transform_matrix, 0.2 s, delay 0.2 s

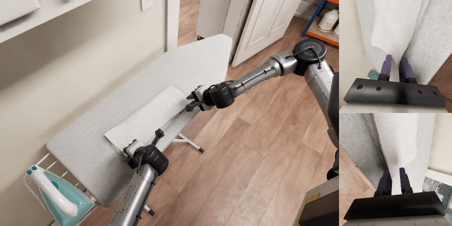R 601 -241 923, 70 -5 -71, 71 -5 70, 22. L 629 110 922, 70 -5 -71, -71 5 -70, 22. Base. Camera 319 291 1640, 35 -46 -81, -78 -63 2
right matrix: 0.069 0.709 0.702 0.601 0.998 -0.050 -0.047 -0.241 0.002 0.704 -0.710 0.923; gripper: 0.022
left matrix: -0.076 -0.709 0.701 0.629 -0.997 0.053 -0.054 0.110 0.001 -0.703 -0.711 0.922; gripper: 0.022
base: 0.000 0.000 0.000

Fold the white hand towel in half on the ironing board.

right matrix: 0.070 0.711 0.700 0.553 0.998 -0.051 -0.048 -0.241 0.002 0.702 -0.712 0.959
left matrix: -0.077 -0.712 0.698 0.581 -0.997 0.056 -0.053 0.109 -0.001 -0.700 -0.714 0.959
